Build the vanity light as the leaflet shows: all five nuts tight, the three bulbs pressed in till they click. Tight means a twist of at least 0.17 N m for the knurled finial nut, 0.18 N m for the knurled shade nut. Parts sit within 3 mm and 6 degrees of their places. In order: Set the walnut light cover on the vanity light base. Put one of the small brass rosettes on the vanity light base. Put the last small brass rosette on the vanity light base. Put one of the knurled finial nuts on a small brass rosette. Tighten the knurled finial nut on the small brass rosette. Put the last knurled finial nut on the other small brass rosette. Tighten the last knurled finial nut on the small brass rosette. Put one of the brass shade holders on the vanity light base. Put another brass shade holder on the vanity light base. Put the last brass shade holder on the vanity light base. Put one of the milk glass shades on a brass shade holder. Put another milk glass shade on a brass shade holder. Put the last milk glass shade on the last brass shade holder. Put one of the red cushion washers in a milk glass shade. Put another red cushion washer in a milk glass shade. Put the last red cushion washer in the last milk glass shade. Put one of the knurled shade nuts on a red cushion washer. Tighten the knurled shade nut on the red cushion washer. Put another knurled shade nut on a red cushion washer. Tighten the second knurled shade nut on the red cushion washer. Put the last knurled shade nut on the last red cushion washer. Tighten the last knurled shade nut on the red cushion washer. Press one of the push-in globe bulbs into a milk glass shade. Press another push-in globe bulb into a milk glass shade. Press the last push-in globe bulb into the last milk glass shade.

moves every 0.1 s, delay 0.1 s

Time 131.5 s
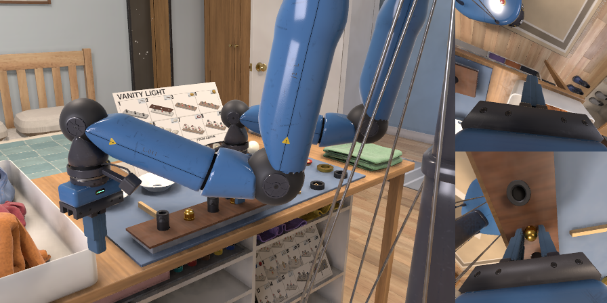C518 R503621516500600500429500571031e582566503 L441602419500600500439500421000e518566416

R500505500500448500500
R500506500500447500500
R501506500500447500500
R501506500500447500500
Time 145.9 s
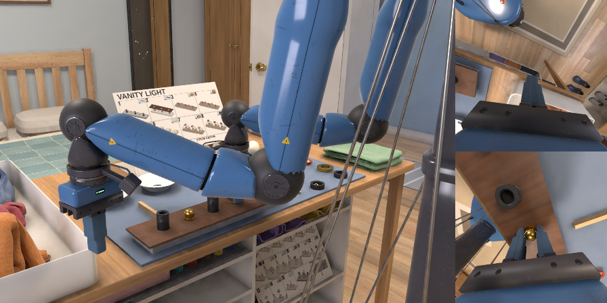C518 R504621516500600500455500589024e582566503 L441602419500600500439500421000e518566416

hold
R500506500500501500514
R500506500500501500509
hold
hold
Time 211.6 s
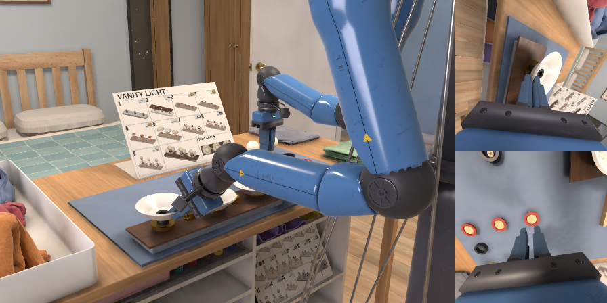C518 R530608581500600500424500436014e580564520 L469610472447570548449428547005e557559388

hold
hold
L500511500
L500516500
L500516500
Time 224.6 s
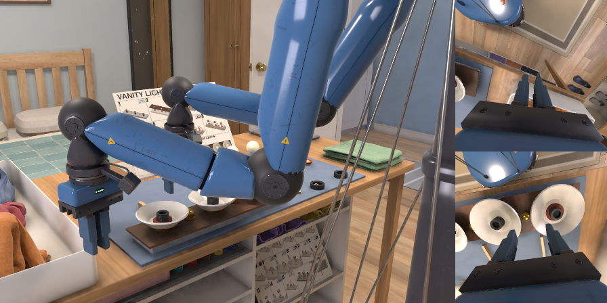C518 R472604496500600500424500436059e550555498 L441602419500600500438501421014e517566416

R537511547
R536511547
R536511548
R536511548
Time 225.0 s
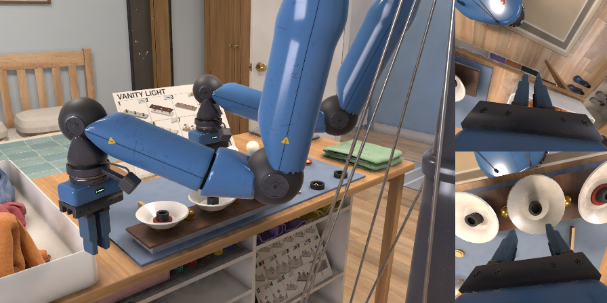C518 R488606517500600499424500436059e564562504 L441602419500600500438500421014e517566416

R536511548
R536511548
R537511548
R536511548
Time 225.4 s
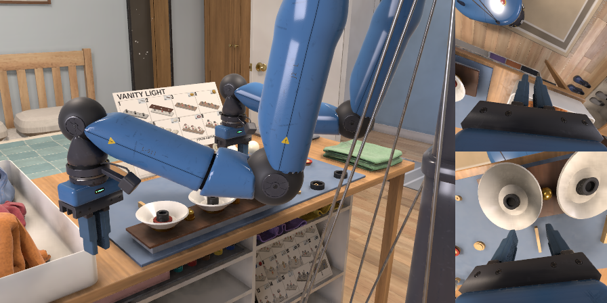C518 R504608538500600499424499436059e576565508 L441602419500600500438500421014e517566416

R536511547
R536510548
R536511548
R536511548
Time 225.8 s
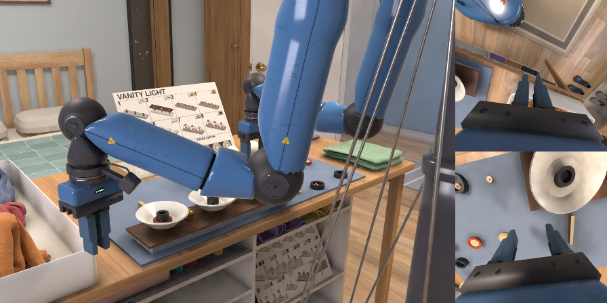C518 R520610559500600499424499436059e582566510 L441602419500600500438500421014e517566416

R536511549
R536511549
R536510547
R532510543
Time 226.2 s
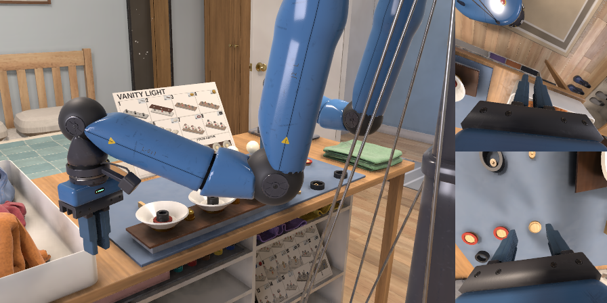C518 R537612580500600499424499436059e583565516 L441602419500600500438500421014e517566416

R528511537
R521517530
R515524521
R508524511
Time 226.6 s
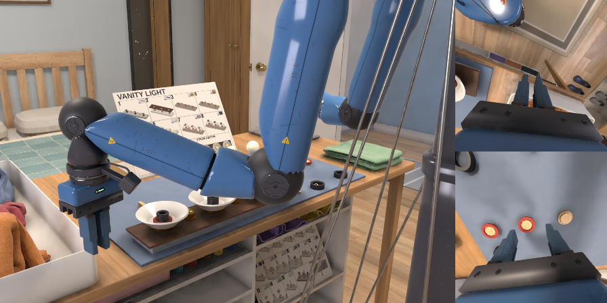C518 R548616595500600499424500436059e583563524 L441602419500600500438500421014e517566416

R502519504
R500513501
hold
hold
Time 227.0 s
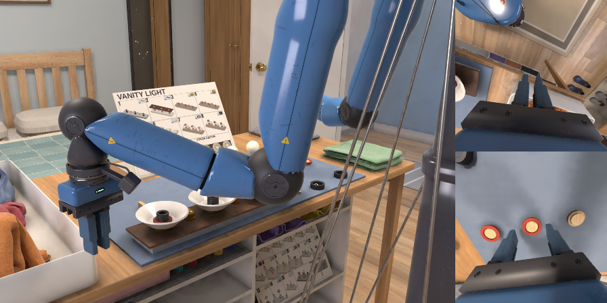C518 R549621597500600500424500436059e583563525 L441602419500600500438500421014e517566416

hold
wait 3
R500512499
R500519498
R500520498
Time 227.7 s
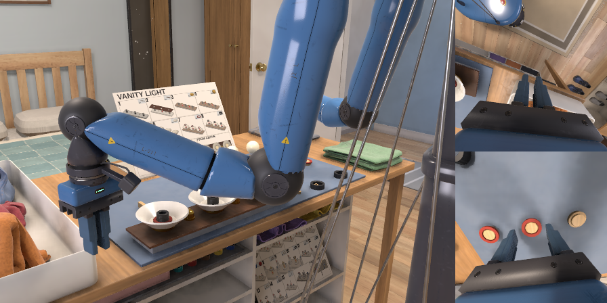C518 R549623597500600500424500436059e584563525 L441602419500600500438500421014e517566416

R500516499
R501511500
hold
R500506500
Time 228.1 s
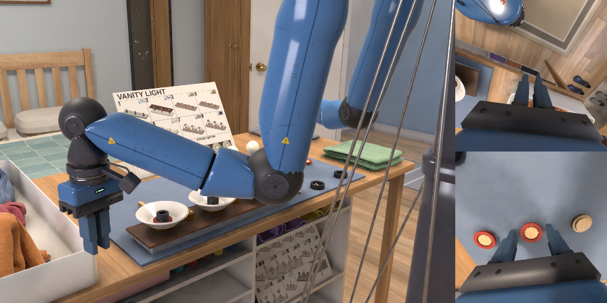C518 R549627596500600500424500436059e584563525 L441602419500600500438500421014e517566416

R500506500500500500460
R500506500500500500460
R500505500500500500460
R500505500500500500460
R500506500500500500490
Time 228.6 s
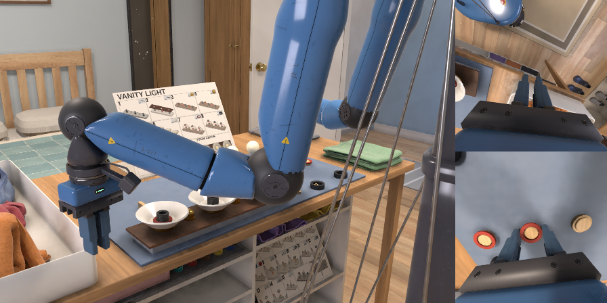C518 R549627596500600500424500436044e584563525 L441602419500600500438500421014e517566416

R500506500500500500490
R500506500500500500490
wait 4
R500498500
R500489499
R498478496
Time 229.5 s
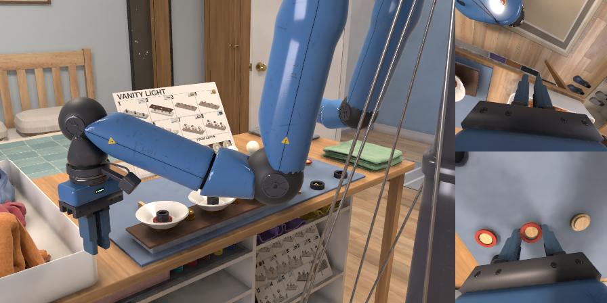C518 R549625596500600500424500436044e584563525 L441602419500600500438500421014e517566416

R494471492
R486475482
R479485471
R472495462
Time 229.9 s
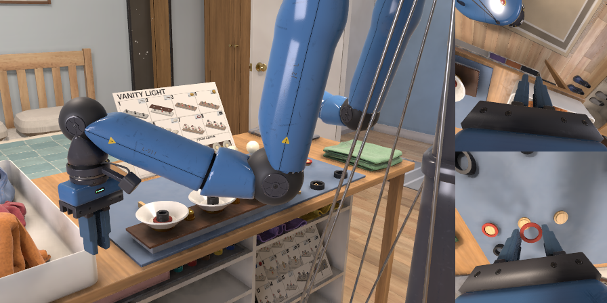C518 R544611591500600500423501436044e583564522 L441602419500600500438500421014e517566416

R467502456
R465504453
R464505451
R463505451
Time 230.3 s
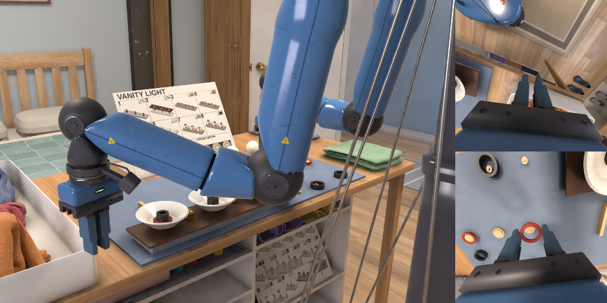C518 R530609571501600500424501436044e583565514 L441602419500600500438500421014e517566416

R463504451
R463504451
R463505451
R463504451
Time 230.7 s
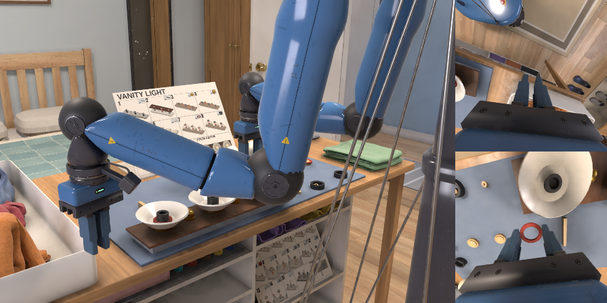C518 R514608549501600501424501436044e581566509 L441602419500600500438500421014e517566416

R463504451
R463504451
R464504452
R467504457
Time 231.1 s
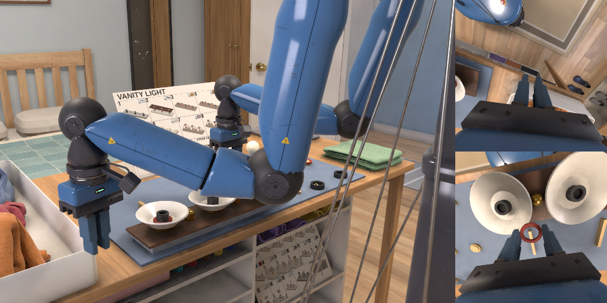C518 R497608527501600500424501436044e574564507 L441602419500600500438500421014e517566416

R471505463
R477506470
R484507478
R491510488
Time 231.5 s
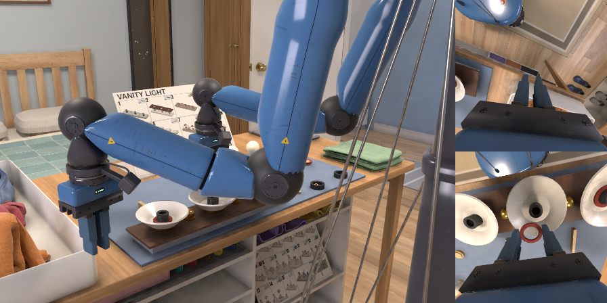C518 R486607512501600500424501436044e565562504 L441602419500600500438500421014e517566416

R496513495
hold
hold
R500506500
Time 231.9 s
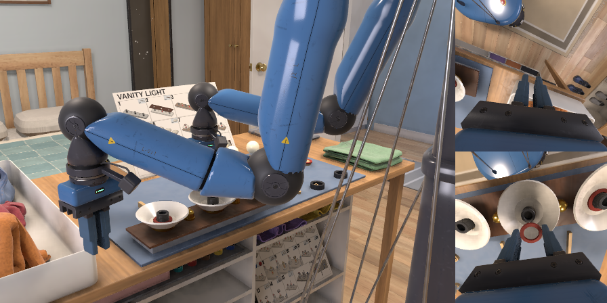C518 R484609510501600500424500436044e563561503 L441602419500600500438500421014e517566416

hold
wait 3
R505507494
R510509488
R512511486
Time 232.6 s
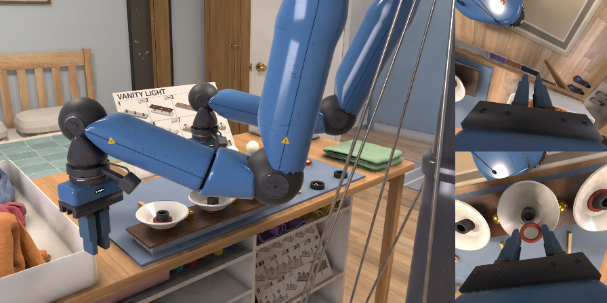C518 R485610509501600500423500436044e564561503 L441602419500600500438500421014e517566416

R512513487
R507514492
R502514498
R500511500
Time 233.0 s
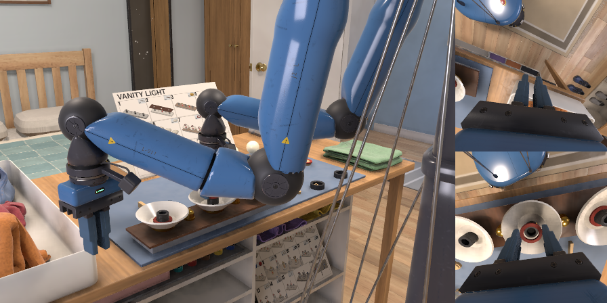C518 R489613504500600500424500436044e568563501 L441602419500600500438500421014e517566416

hold
R500506500
hold
R500506500
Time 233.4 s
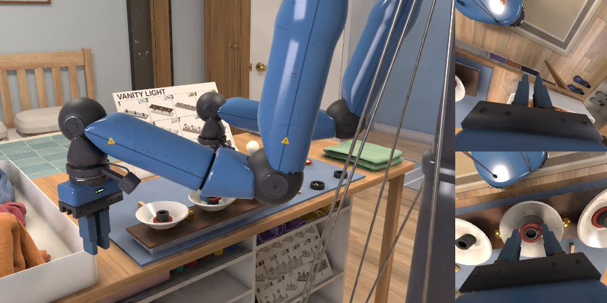C518 R489614504501600500424500436044e569563501 L441602419500600500438500421014e517566416

R500509500
R500513500
R500513500
R500512500
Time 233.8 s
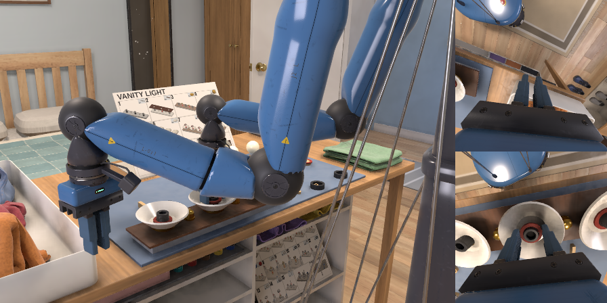C518 R489616504501600500424500436044e569563501 L441602419500600500438500421014e517566416

hold
hold
hold
R500506500500500500514
R500506500500500500504
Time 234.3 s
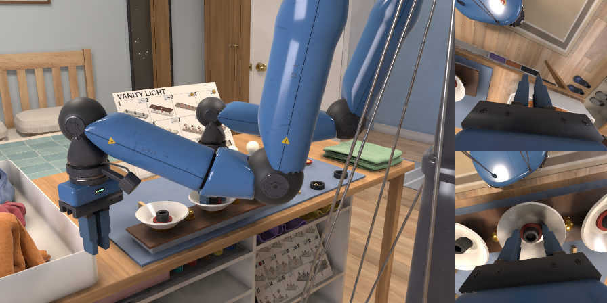C518 R489617504501600500424500436044e569563501 L441602419500600500438500421014e517566416

hold
hold
hold
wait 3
R501498500
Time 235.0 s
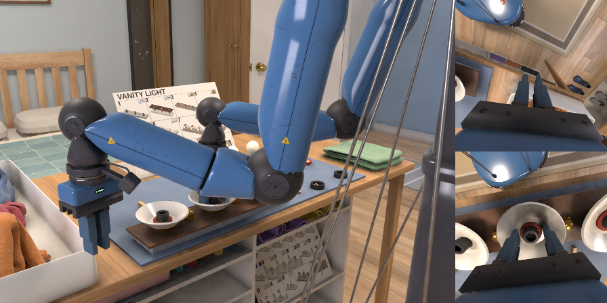C518 R489617504501600500424500436048e569563501 L441602419500600500438500421014e517566416

R501488500500500500511
R502477503
R505470507
R513477518
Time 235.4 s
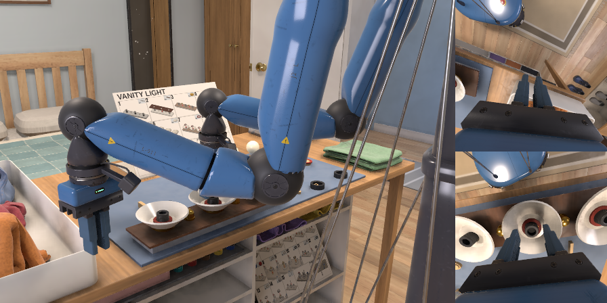C518 R490610504500600500424500436048e569563501 L441602419500600500438500421014e517566416

R521490529
R529503539
R533512545
R536516548
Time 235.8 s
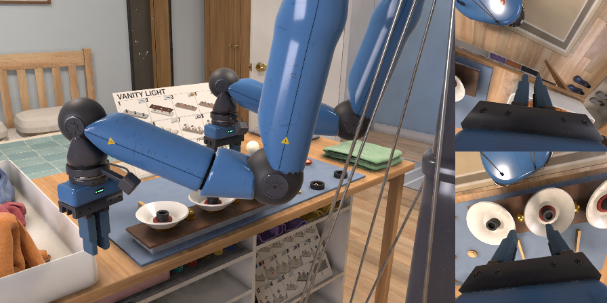C518 R498602516500600500424500436059e574565504 L441602419500600500438501421014e517566416

R537516550
R537517551
R536517551
R536516551
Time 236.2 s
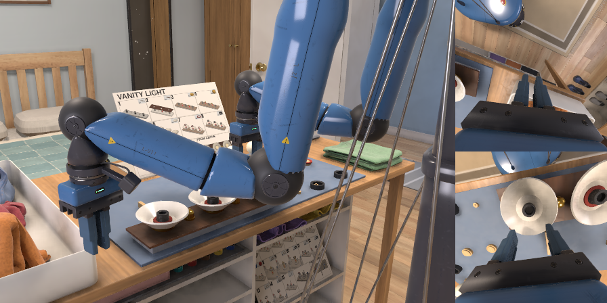C518 R514606538500600499424499436059e585566505 L441602419500600500438500421014e517566416

R537516551
R538517551
R537517551
R537516551
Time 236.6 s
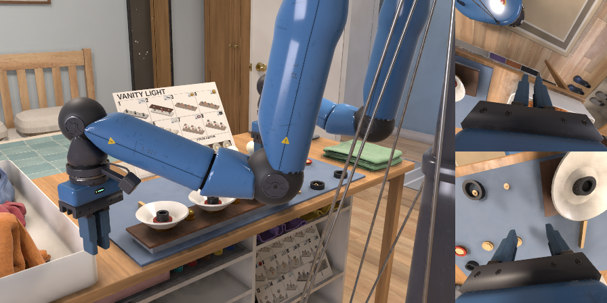C518 R531611561500600499424499436059e588567507 L441602419500600500438500421014e517566416

R537516552
R537516552
R537516551
R537516551
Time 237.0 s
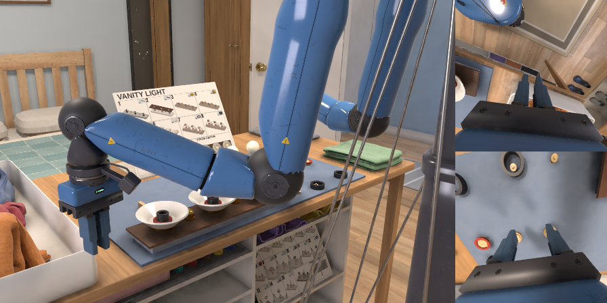C518 R547615583500600499424499436059e587565515 L441602419500600500438500421014e517566416

R536516551
R532514545
R527512537
R519511527
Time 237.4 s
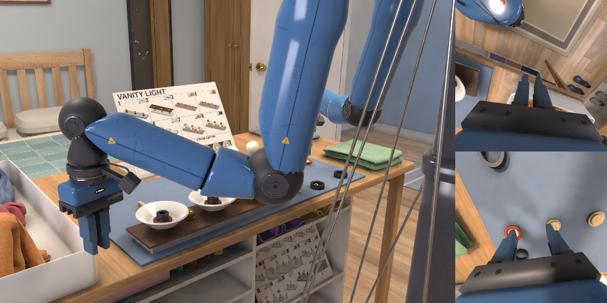C518 R561619603500600499423499436059e586562529 L441602419500600500438500421014e517566416

R511509516
R505507507
hold
hold
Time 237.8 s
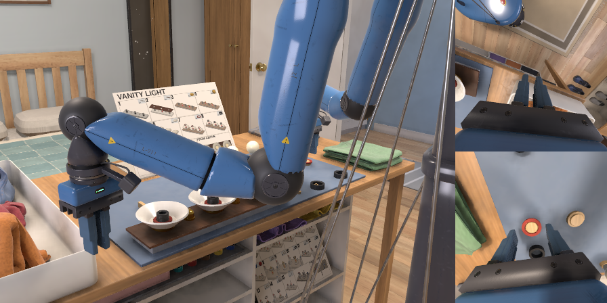C518 R568621613500600499424500436059e587560536 L441602419500600500438500421014e517566416

hold
hold
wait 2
R500512499
R499519498
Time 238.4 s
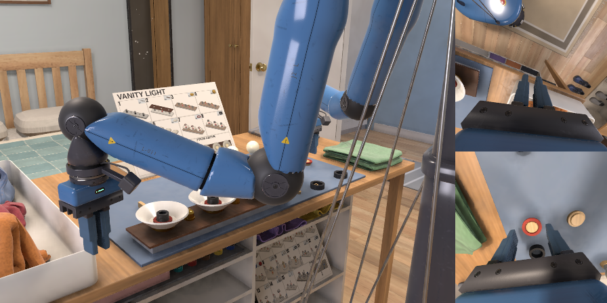C518 R568621613501600500424500436059e587560535 L441602419500600500438500421014e517566416

R499519498
R500516500
R500512500
hold
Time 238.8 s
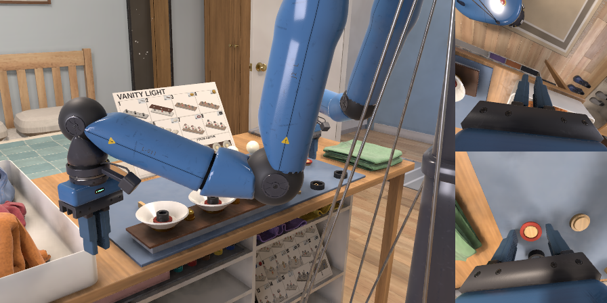C518 R568627612501600500424500436059e587560536 L441602419500600500438500421014e517566416

hold
R501506499500500500460
R501506500500500500460
R500505500500500500460
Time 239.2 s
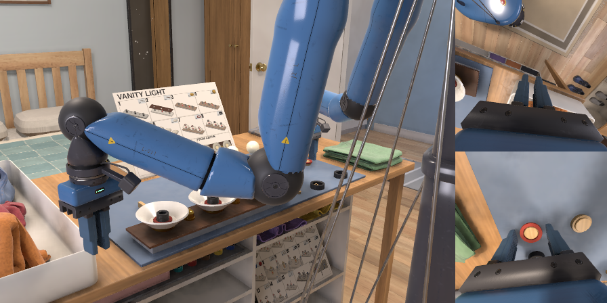C518 R568627612501600500424500436058e587560535 L441602419500600500438500421014e517566416

R500505500500500500460
R500506500500500500490
R500506500500500500490
R500506500500500500490
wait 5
R499499498
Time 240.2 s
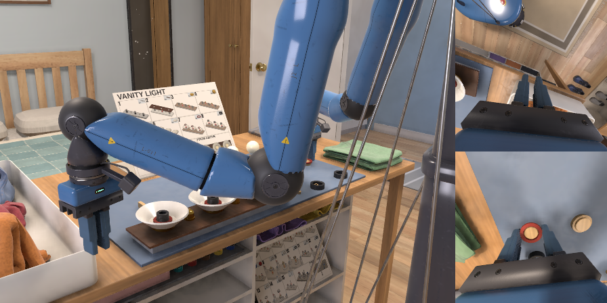C518 R568627612501600500424500436044e587560536 L441602419500600500438500421014e517566416

R497493496
R492494489
R485496479
R478496468
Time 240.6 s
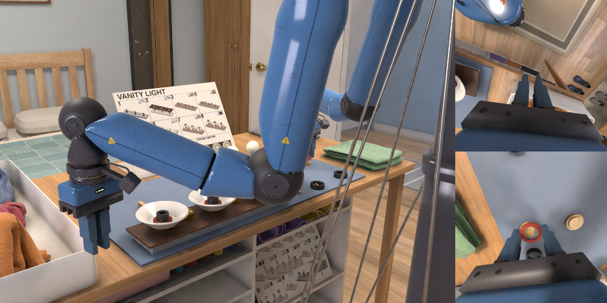C518 R566623610501600500424500436044e587561533 L441602419500600500438500421014e517566416

R472496461
R469496456
R467495453
R467495452
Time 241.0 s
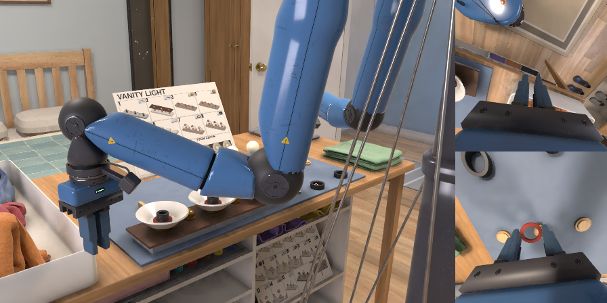C518 R555619594501600500424501436044e587564520 L441602419500600500438500421014e517566416

R467495453
R467495453
R466495453
R466495453
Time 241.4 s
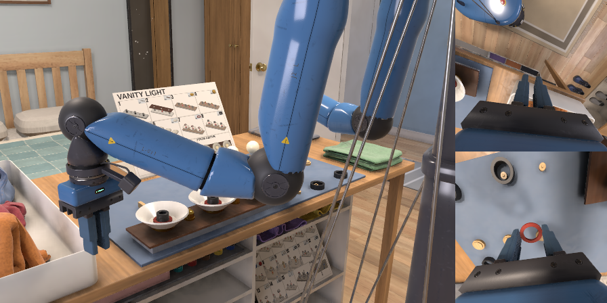C518 R540613572501600501424501436044e588566510 L441602419500600500438500421014e517566416

R466495453
R467495453
R469496455
R473497461
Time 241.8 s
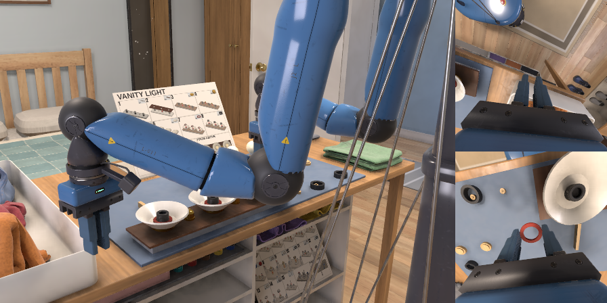C518 R525608551501600501424501436044e588567505 L441602419500600500438500421014e517566416

R477499468
R481505475
R486512482
R492515490500500501500
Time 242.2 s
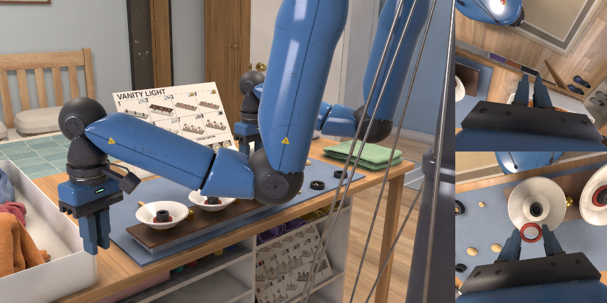C518 R515606537501600500424501436044e585566505 L441602419500600500438500421014e517566416

R497515497
R500511500
hold
hold
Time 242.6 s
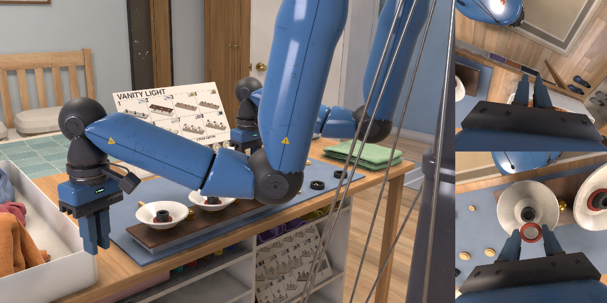C518 R513609534500600500423500436044e585566504 L441602419500600500438500421014e517566416

hold
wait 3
R505507494
R510509488
R512512486
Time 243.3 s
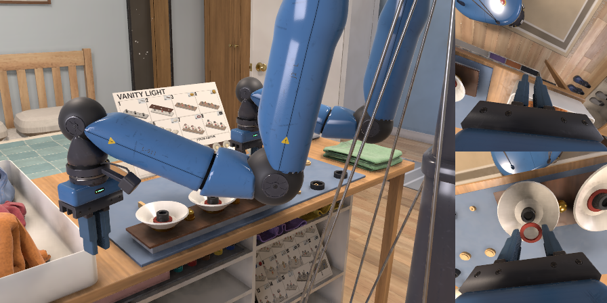C518 R514610533500600500424500436044e587567504 L441602419500600500438500421014e517566416

R511514487
R507514492
R503514498
hold
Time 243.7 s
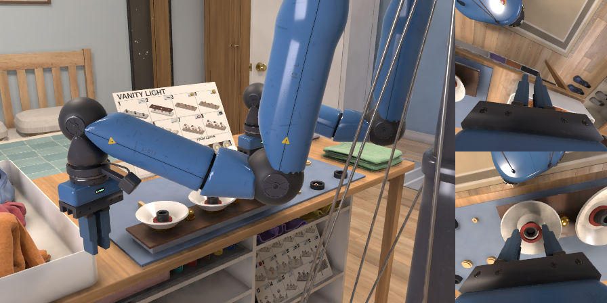C518 R518613528500600500424500436044e592567501 L441601419500600500438500421014e517566416

hold
hold
hold
R500509500
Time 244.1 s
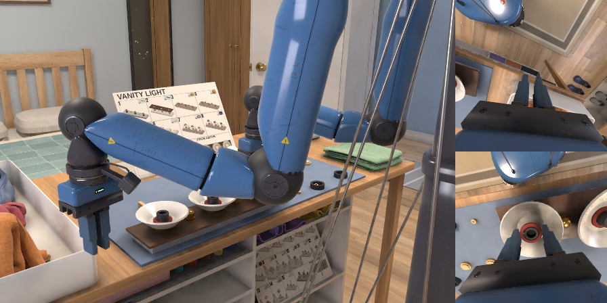C518 R518614528500600500424500436044e593567501 L441602419500600500438500421014e517566416

R500513500
R500514500
R500512500
R500509500
